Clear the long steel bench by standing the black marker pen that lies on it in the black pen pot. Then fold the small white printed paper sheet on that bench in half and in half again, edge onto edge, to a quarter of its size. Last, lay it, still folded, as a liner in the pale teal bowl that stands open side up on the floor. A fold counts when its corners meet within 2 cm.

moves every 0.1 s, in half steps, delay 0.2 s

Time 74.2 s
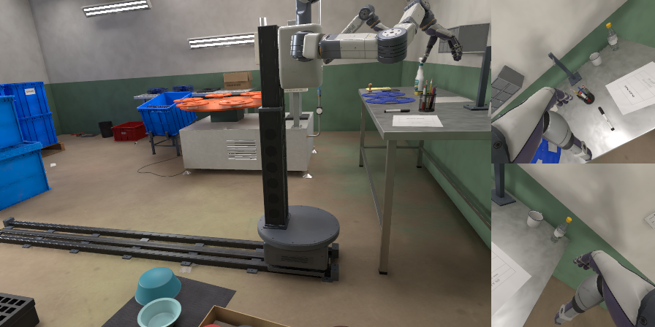C518 R696515593500600500596500474096t515488623i521606624m504606625r487607622l472604602e623499540 L693500720500600500404500526096t515512623i521394624m504394625r488393622l472396602e627501777

hold
B495500500
B482500500
B465500500
B453500500
B450500500
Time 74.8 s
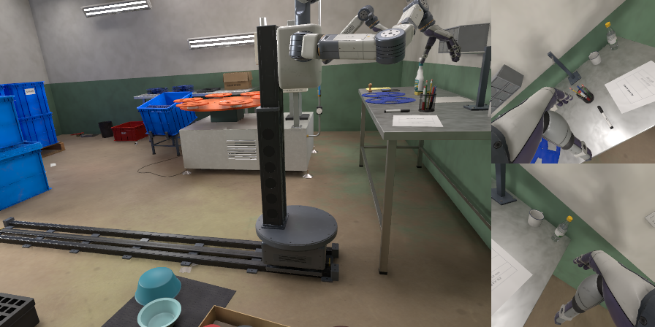C518 R693516594499600500596501474096t515488623i521606624m504606625r487607622l472604602e621499541 L690501721499600500404499526096t515512623i521394624m504394625r488393622l472396602e624501778

B455500500
B469500500
hold
hold
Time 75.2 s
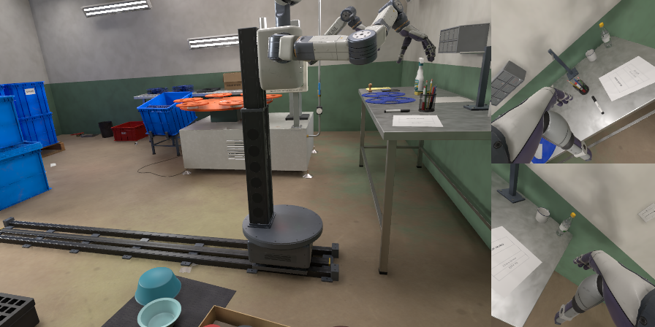C518 R672514600501600500597499474096t515488623i521606624m504606625r487607622l472604602e602499546 L668499727500600500404501526096t515512623i521394624m504394625r488393622l472396602e605501783

hold
hold
hold
hold
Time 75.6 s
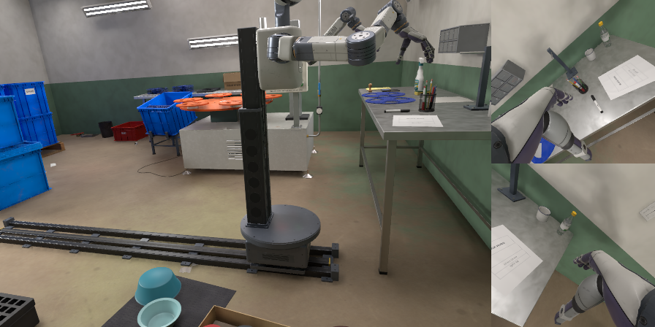C518 R673515599500600500596500474096t515488623i521606624m504606625r487607622l472604602e599499547 L670501727499600500404499526096t515512623i521394624m504394625r488393622l472396602e602501784

hold
hold
hold
hold
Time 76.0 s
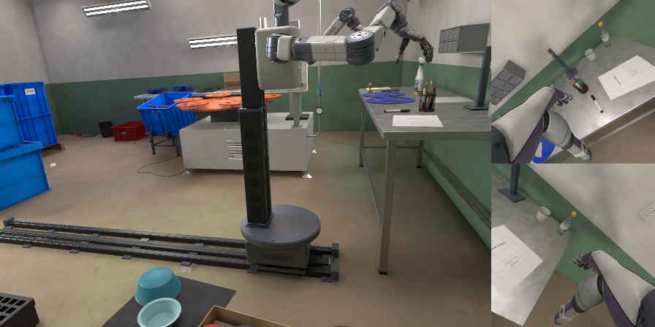C518 R672515600500600500596500474096t515488623i521606624m504606625r487607622l472604602e599499547 L668500727500600500404500526096t515512623i521394624m504394625r488393622l472396602e602501784

hold
hold
Li499500500m500508500r500502501
Li497500500m500530494r500525500l501510505
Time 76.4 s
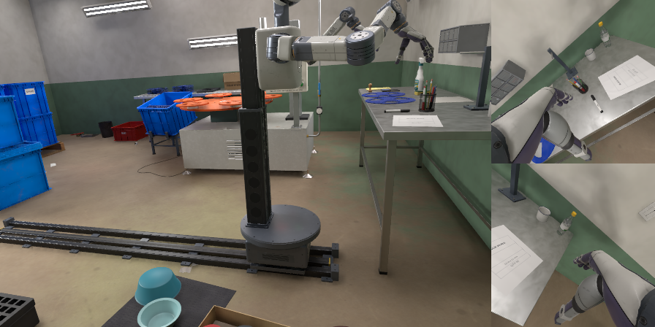C518 R672515600500600500596500474096t515488623i521606624m504606625r487607622l472604602e599499547 L668500727500600500404500526096t515512623i521394624m504394625r488393622l472396602e602501784

Li495500500m501553474r501555484l504540505
Li495500500m502552453r502560458l507562484
Lm502531457r502539446l506552458
Lm501510474r501514461l503526456
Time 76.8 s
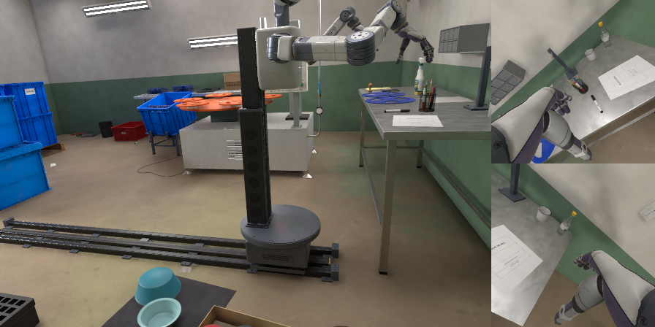C518 R672515600500600500596500474096t515488623i521606624m504606625r487607622l472604602e599499547 L669500727500600500404500526081t515512623i517395624m505437610r488435615l474422610e602501784

Lr501502483l500504472
Lr501500495l500500492
Ll501500498
Ll501500498
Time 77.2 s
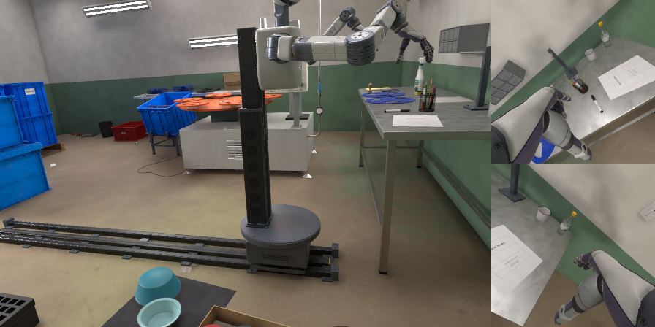C518 R672515600500600500596500474096t515488623i521606624m504606625r487607622l472604602e599499547 L669500727500600500404500526072t515512623i515395624m506456575r490460567l478462563e602501784

L502504500498498500500t500490502i500516502l500499497
L504510498496494498500t500488502i500517502
L510520497494486496500t500488501i500515501
L516530495490476494500t500490500i500511500
L520540493486468493500t500491500i500511500
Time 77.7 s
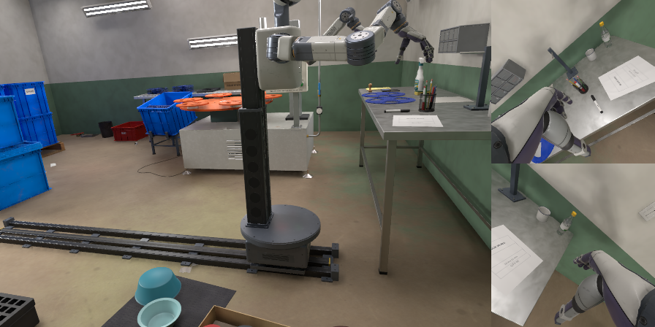C518 R672515600500600500596500474096t515488623i521606624m504606625r487607622l472604602e599499547 L669501727500600499403500525058t515505625i515407626m506456575r491460566l478461560e602501785

L522546493484464491500t500490500i500511500
L524550493483464489500t500490500i500504500
L524550491483462489500t500491500i500505500
L524550491483462489500t500491500
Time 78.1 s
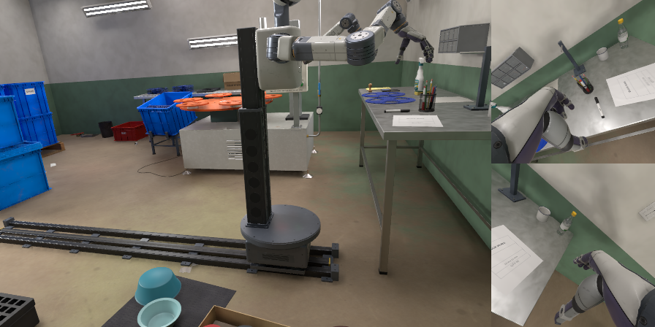C518 R672515600500600500596500474096t515488623i521606624m504606625r487607622l472604602e599499547 L673508726506599491400506505039t515493625i515421626m506456575r491460566l478461559e597500787

L525548489482462491500t500494499i501511498m500500499
L524550491482462491500t500499500i500501500
L524552491482462491500t500492498i500508498
L524550491485464489500t500499500i499496501
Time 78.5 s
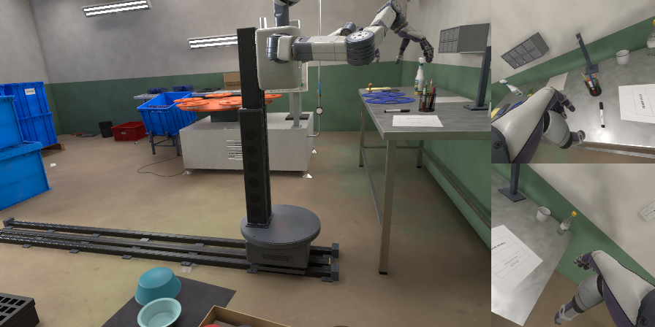C518 R672515600500600500596500474096t515488623i521606624m504606625r487607622l472604602e599499547 L678517724516597483403512479025t515482625i515427625m506456574r491460566l478461559e595500788

L524550491485462489500m500500501
L525550489485462489500
L524550491484462491500
L524550491484462491500
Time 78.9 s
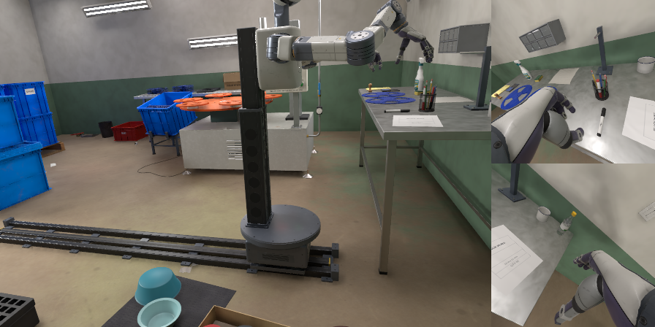C518 R672515600500600500596500474096t515488623i521606624m504606625r487607622l472604602e599499547 L683527722527593477412514454022t515479624i515427625m506457574r491460566l478461559e599510784

L522550491482462491500
L523552489482462491500
L523552489484462491500
L525558489484462491500
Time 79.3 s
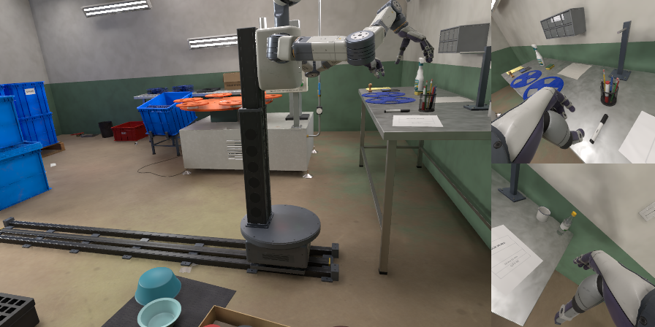C518 R672515600500600500596500474096t515488623i521606624m504606625r487607622l472604602e599499547 L688537720539589475428513432024t515480624i515426626m506457575r491460566l478461559e603523778

L523566489485464489500
L520580491486468491500e502554460
L518600491486470491500e494554460
L518608493488474493500e490554459
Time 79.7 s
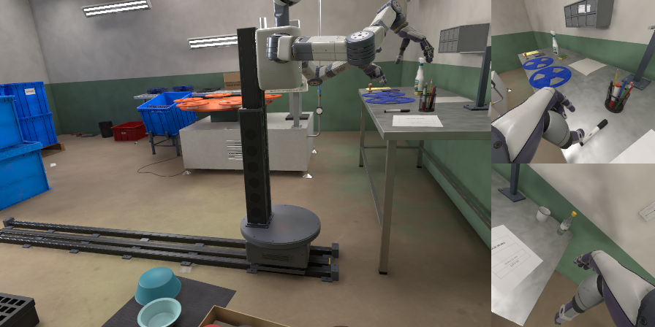C518 R672515599500600500596500474096t515488623i521606624m504606625r487607622l472604602e599499547 L694548718551583477448508415024t515480624i515426626m506457575r491460566l478461559e606536769

L516614493488474493500e486556457
L514598495492478494500
L510576497494484496500
L506544498496490498500
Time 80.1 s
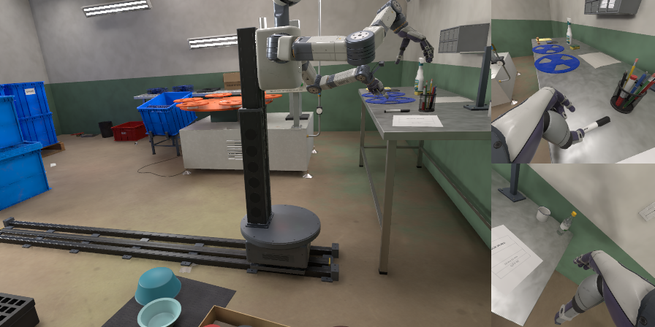C518 R672515600500600500596500474096t515488623i521606624m504606625r487607622l472604602e599499547 L697568717559579480465502406024t515480624i515426626m506457575r491460566l478461559e604546761

L502520500
hold
L500500500
hold
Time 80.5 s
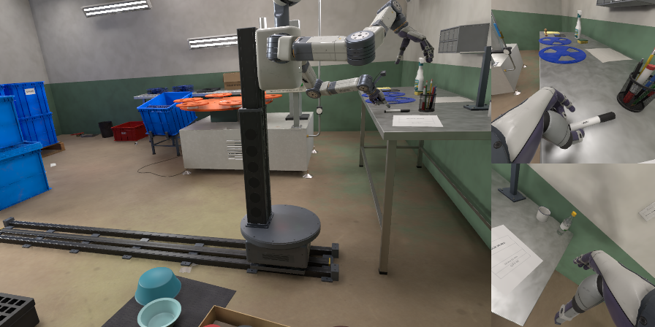C518 R672515600500600500596500474096t515488623i521606624m504606625r487607622l472604602e599499547 L699578716562577483473500404024t515480624i515426626m506457575r491460566l478461559e603551756

hold
L500506500
L500514500
L500528498
L500536498
L498534500
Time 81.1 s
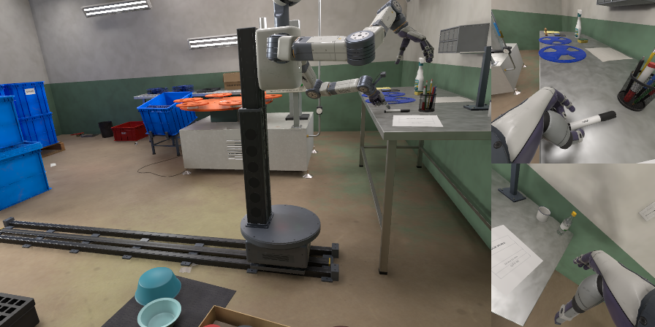C518 R672515600500600500596500474096t515488623i521606624m504606625r487607622l472604602e599499547 L699580716562577483473500404024t515480624i515426626m506457575r491460566l478461559e602552756

L498526500
hold
L500506498
hold
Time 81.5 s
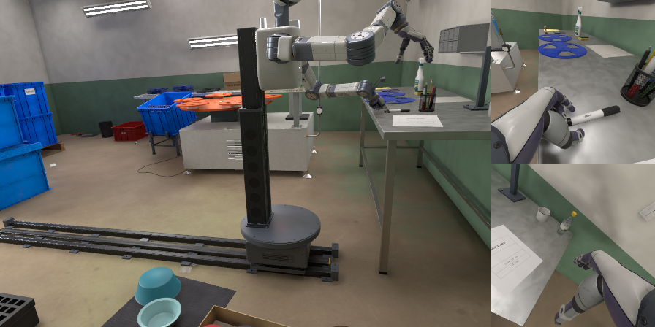C518 R672515600500600500596500474096t515488623i521606624m504606625r487607622l472604602e599499547 L699586716562577483473500404024t515480624i515426626m506457575r491460566l478461559e601554755

hold
Lt499495500i500506500
hold
Li500507500
Lt499496500i500507500
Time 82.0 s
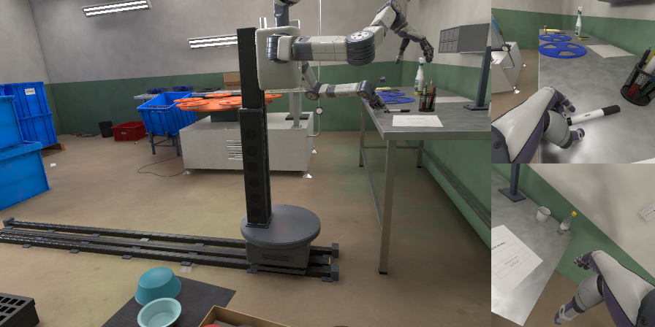C518 R672515600500600500596500474096t515488623i521606624m504606625r487607622l472604602e599499547 L699586716562577483473500404021t516478624i515427626m506457575r491460566l478461559e601554755

Lt499496500i500507500
Lt499496500i500507499
Lt499495500i500508499
Lt499495500i500507500
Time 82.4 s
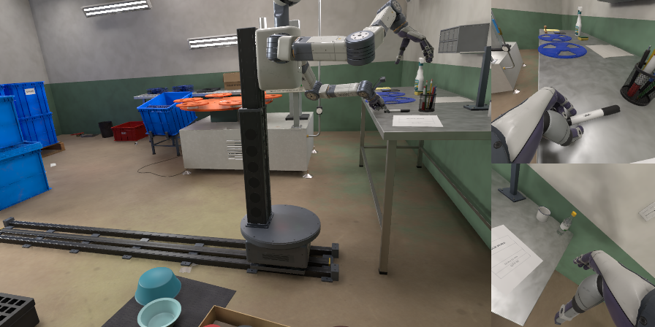C518 R672515600500600500596500474096t515488623i521606624m504606625r487607622l472604602e599499547 L699586716562577483473500404013t516474625i516435626m506457575r491460566l478461559e601554755

Lt499495500
Lt499494500i500501500
Lt499493498i501507498m500500499
Lt500487496i502513495m500500497r499500497l501500498
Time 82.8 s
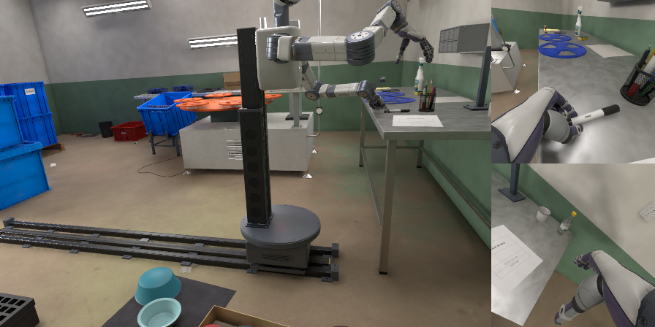C518 R672515599500600500596500474096t515488623i521606624m504606625r487607622l472604602e599499547 L699586716562577483473500404007t516471625i516441626m506456575r491460566l478461559e601554755

L502502502500500500500t501481493i504520492
Lm500500497r500500497l501500497
Lt500480493i503520492m500500497r500500497
Lt500486496i500515495m500500497l501500498
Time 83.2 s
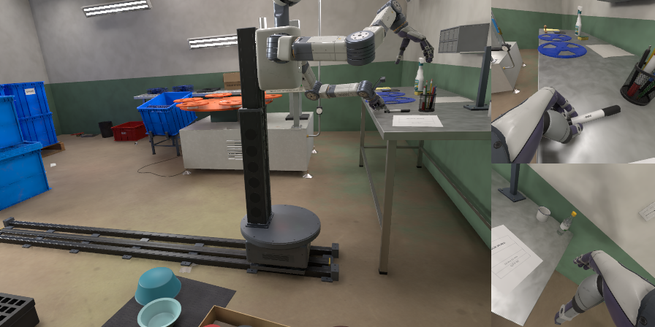C518 R672515600500600500596500474096t515488623i521606624m504606625r487607622l472604602e599499547 L699586716562577483473500404004t517469624i517443626m506456572r490460563l479461558e601554755

Lt500492498i500510497m500500497r500500497l500500498
Lt501490497i502512496m500500497r500500497l500500498
Lt501491497i502511496m500500497l500500498
Li501510496m500500497r500499497l500499498
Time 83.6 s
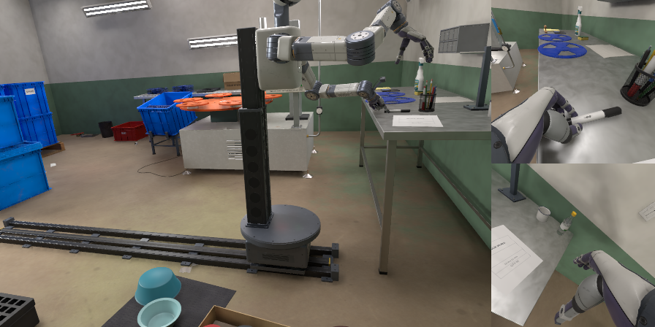C518 R672515600500600500596500474096t515488623i521606624m504606625r487607622l472604602e599499547 L699586716562577483473500404005t516469625i516442626m506456568r490460560l479461555e601554755

Ri499500500m500495500r500499500 Lm500500497l500499498
Ri497500500m500471496r500482501l500495503 Lm500500497
Ri495500500m501446477r501452490l503467506
Ri495500500m502447460r502437461l507440489 Lt501490498m500499498r499498499l500499499
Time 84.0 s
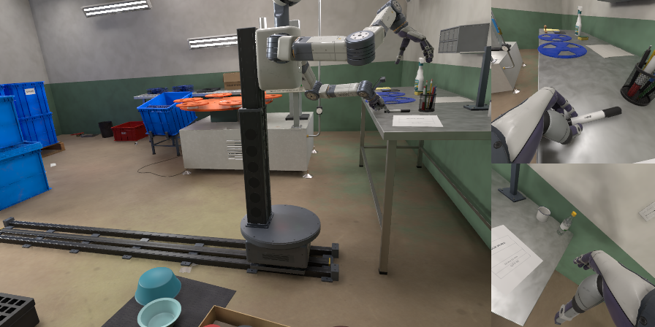C518 R672515600500600500596500474096t515488623i521606624m504603625r487606622l472604602e599499547 L699586716562577483473500404005t516469624i516442626m506456565r490459557l478460552e601554755

Rm502468455r502455449l507442460
Rm501489470r501481460l502469454
Rr501498480l501494468
Rl501501491 L500502500
